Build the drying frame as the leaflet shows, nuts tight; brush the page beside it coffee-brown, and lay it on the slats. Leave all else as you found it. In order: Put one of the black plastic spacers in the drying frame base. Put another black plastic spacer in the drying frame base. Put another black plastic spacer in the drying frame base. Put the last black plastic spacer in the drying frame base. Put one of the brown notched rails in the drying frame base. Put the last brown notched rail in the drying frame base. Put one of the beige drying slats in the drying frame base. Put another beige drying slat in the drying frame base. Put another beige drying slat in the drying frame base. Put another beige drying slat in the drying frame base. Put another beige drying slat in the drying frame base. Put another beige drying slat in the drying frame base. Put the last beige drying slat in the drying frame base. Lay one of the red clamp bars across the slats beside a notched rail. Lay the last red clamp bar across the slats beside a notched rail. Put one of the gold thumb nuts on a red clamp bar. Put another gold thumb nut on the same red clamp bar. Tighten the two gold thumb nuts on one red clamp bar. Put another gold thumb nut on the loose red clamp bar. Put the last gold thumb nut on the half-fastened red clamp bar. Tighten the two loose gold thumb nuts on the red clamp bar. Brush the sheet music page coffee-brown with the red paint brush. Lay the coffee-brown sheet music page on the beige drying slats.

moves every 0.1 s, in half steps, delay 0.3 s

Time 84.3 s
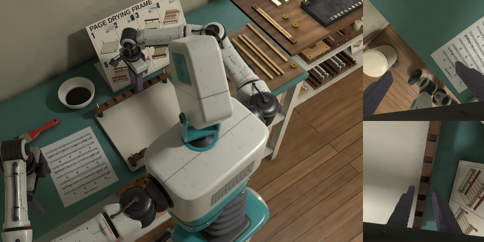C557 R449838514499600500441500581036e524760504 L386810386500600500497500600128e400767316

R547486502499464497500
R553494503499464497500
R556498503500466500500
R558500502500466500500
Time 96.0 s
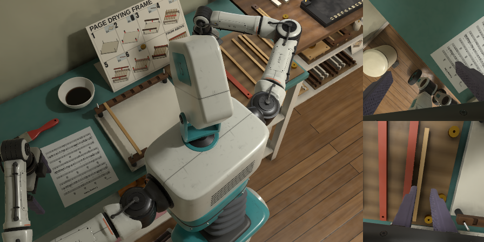C557 R515831532499600500417499445027e585762507 L386810386500600500497500600128e400767316

hold
hold
R500500500500500500492
hold
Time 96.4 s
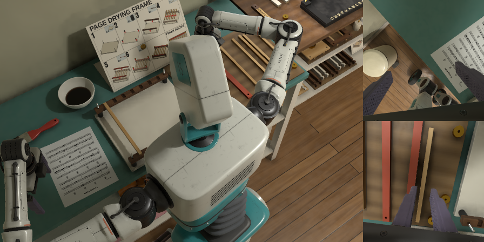C557 R516832533500600500417500445027e587762506 L386810386500600500497500600128e400767316

hold
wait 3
R500508500
R500522500e497496501
R500544500e496504502 Le503496499
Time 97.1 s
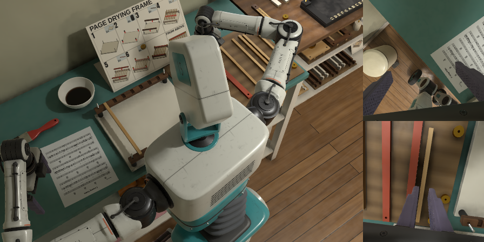C557 R516832533500600500417500445019e587762506 L386810386500600500497500600128e400767316

R497568501
R500584500
R500582500
R500564500500500500500
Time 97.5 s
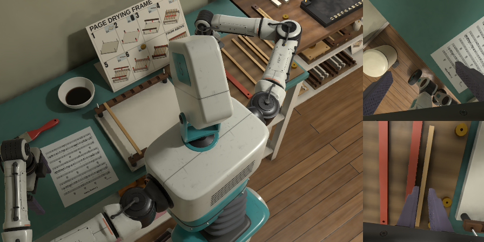C557 R516839533500600500417500445019e586762507 L386810386500600500497500600128e400767316

R500546500
R500526500
R500510500
hold
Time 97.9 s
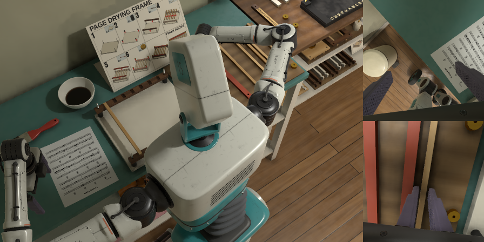C557 R516855533500600500417500445019e584767508 L386810386500600500497500600128e400766316

R500500500
hold
R502500501500500500488
hold
R500500500
hold
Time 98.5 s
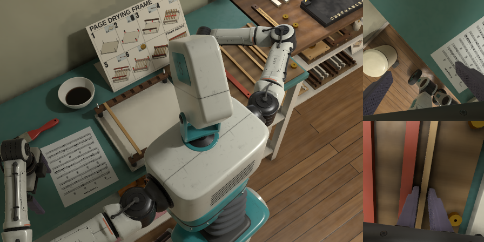C557 R516857533500600500417500445019e583768508 L386810386500600500497500600128e400766316

hold
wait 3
R500482500
R500462500
R498430499
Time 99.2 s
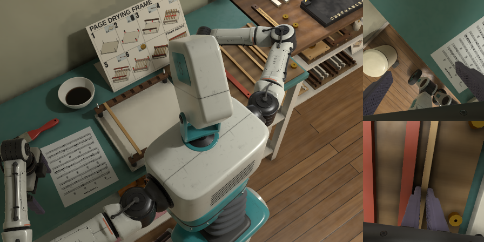C557 R516857533500600500417500445011e583768508 L386810386500600500497500600128e400766316

R495406497e508470495
R483400486e496466499
R466410471e481466504
R443438451
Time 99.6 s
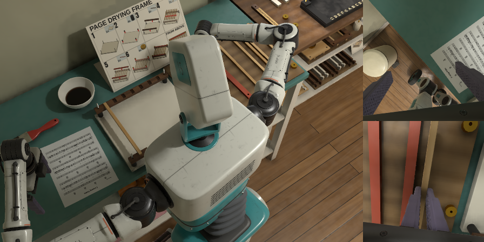C557 R516846533500600500417500445011e585766507 L386810386500600500497500600128e400766316

R426466435
R416488428500498500500
R414498427
R414500427
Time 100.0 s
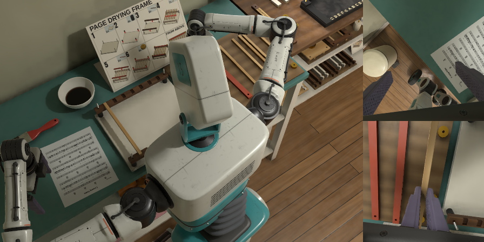C557 R507829525500600500417500445011e581759508 L386810386500600500497500600128e400767316

R415500425e415484506
R415500425
R416500428
R416500428
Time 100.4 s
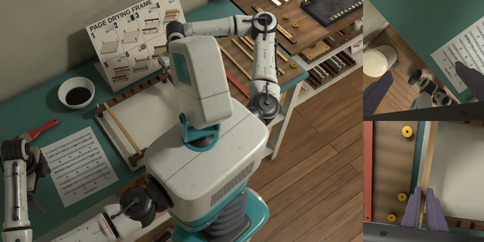C557 R488829509501600500417501444011e565757511 L386810386500600500497500600128e400767316

R414498427
R414500427
R416502428e407494470
R417502429e411492464
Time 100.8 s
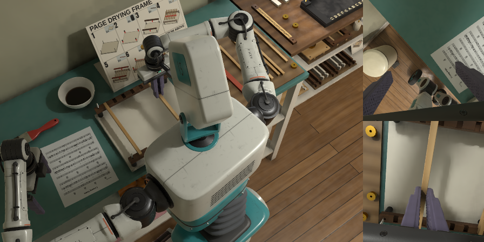C557 R470828493501600500417501444011e545755510 L386810386500600500497500600128e400767316

R424504434499498502500
R443512451
R466516471
R486512488
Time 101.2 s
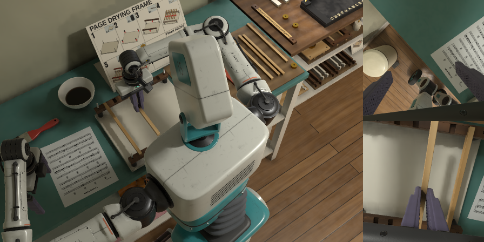C557 R452829477501600500417501444011e524754503 L386810386500600500497500600128e400767316

hold
hold
hold
R500508500
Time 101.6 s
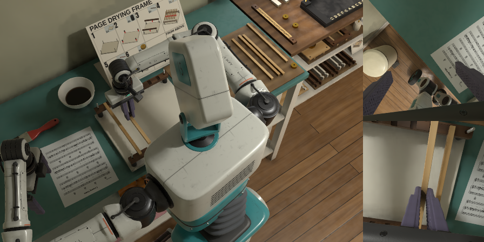C557 R445831471500600500417500444011e515755498 L386810386500600500497500600128e400767316

R500520500
R500536500
R498544499500502500500
R498538499
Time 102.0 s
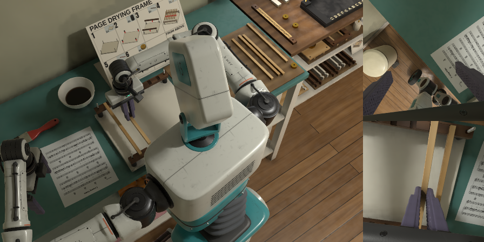C557 R446833471500600500418500443011e515756499 L386810386500600500497500600128e400767316

R500526500
R500520500
R500516500
hold
